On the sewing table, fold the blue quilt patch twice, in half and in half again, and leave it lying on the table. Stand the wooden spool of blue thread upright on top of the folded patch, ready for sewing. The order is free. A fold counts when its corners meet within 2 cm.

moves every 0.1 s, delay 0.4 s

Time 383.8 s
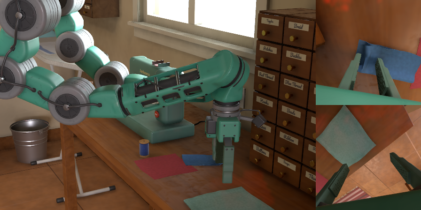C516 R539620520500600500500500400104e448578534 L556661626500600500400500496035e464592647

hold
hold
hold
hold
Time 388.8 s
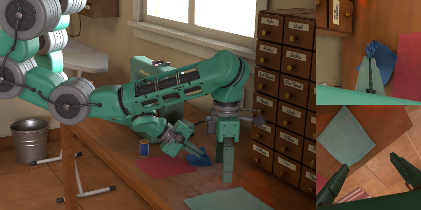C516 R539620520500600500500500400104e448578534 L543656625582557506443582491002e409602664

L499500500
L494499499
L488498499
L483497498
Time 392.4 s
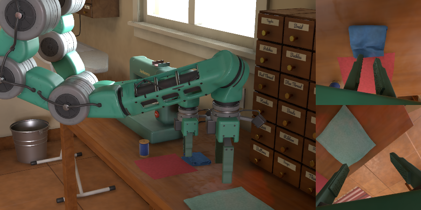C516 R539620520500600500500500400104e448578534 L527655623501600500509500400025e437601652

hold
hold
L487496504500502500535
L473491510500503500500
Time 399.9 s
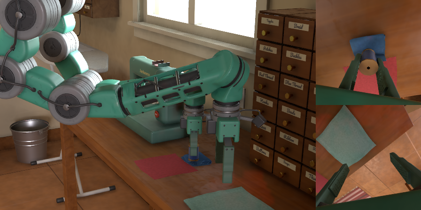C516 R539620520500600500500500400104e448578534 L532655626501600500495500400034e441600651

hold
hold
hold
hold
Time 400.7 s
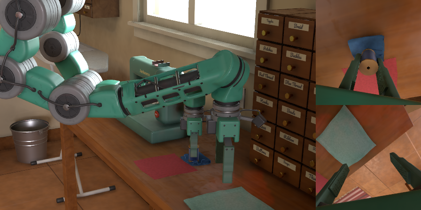C516 R539620520500600500500500400104e448578534 L532656626501600500495500400034e441600651

hold
L500485500
L499469500
L496454498
L489450495
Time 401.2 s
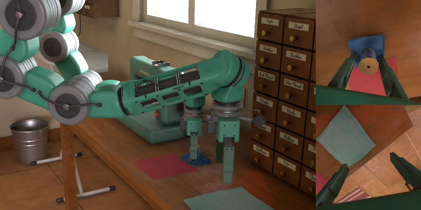C516 R539620520500600500500500400104e448578534 L532656626501600500495500400054e441600651

L479450488
L471457484
L469468483
L473477486
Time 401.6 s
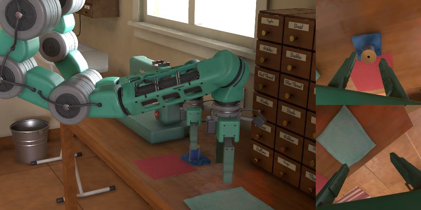C516 R539620520500600500500500400104e448578534 L532648626501600500495500400054e441599651

L483488491
Le497495501
hold
hold
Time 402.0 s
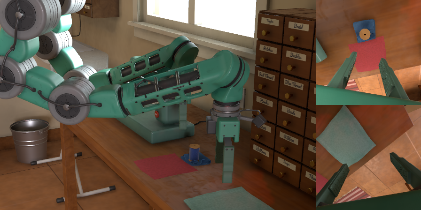C516 R539620520500600500500500400104e448578534 L522628621502600500495500400054e436596652

hold
L507501497500509500460
L515503494501519500460
L523506493501526501460
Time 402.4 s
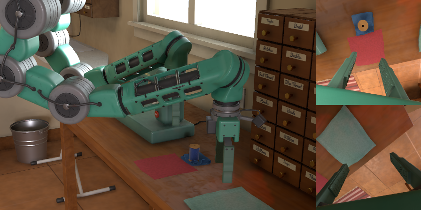C516 R539620520500600500500500400104e448577534 L516624618501600500495500400054e434594652

L526509494501530502460
L527513497502531502460
L527517499503532502463
L527523502503532503500
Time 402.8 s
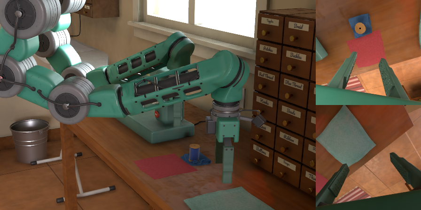C516 R539620520500600500500500400104e448578534 L518624617501600500486500401054e437593651

L526530506503531503500
L521540508502526503500
L515548509502521503500
L507546507501513501500
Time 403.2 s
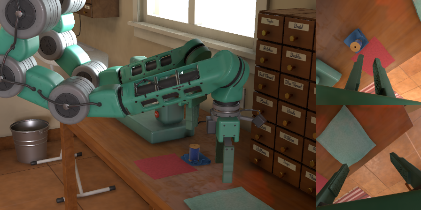C516 R539620520500600500500500400104e448578534 L529629615498600503445502416023e447591647

L501538505500505500500
L498527503500501499500
L497518501
L497512499
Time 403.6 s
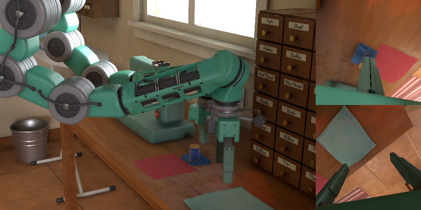C516 R539620520500600500500500400104e448578534 L539643617495599509416500445000e455591645

L495511499
L493509497
L491506496
L490503495
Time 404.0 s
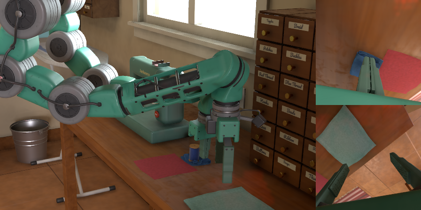C516 R539620520500600500500500400104e448578534 L540658619495599510412500453000e454593645

L489502495
L489501494
L489501495
L490500495
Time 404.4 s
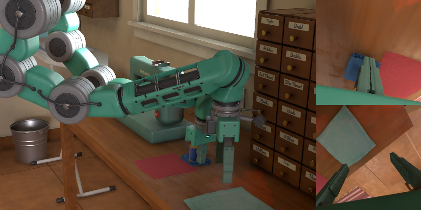C516 R539620520500600500500500400104e448578534 L537662618495599510412500453000e452595646

L489499495
L489493494
L490485494500499500500
L492474494499496499500
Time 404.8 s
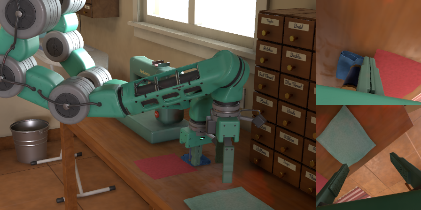C516 R539620520500600500500500400104e448578534 L532662615495599510412501453000e448596646

L492465494498493499540
L492459494496490498500
L493459494495488497500
L494465495495487497500
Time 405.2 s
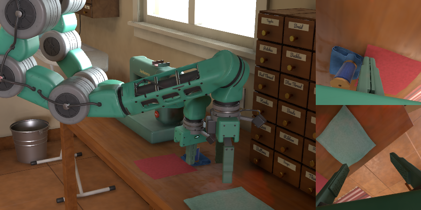C516 R539620520500600500500500400104e448578534 L528659613496599510412501452000e445596647

L496474497496489498500
L498486498498493499500
L499495499
hold
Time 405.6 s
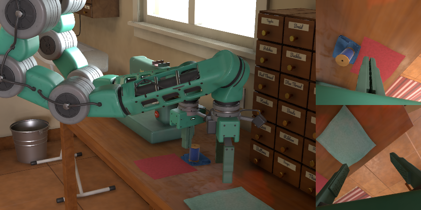C516 R539620520500600500500500400104e448578534 L524643611498600504419501441005e441595648

hold
hold
hold
hold
